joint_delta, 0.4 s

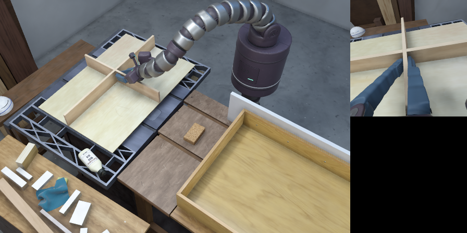R joints 29 24 -4 16 -73 16 -59, 600 -534 91, 2 -81 -58, -100 -4 2, 11. Torso joints 285. Camera 1576 565 1502, -51 -38 -78, -60 80 0

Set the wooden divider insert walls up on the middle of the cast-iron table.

R509501492503485497528489
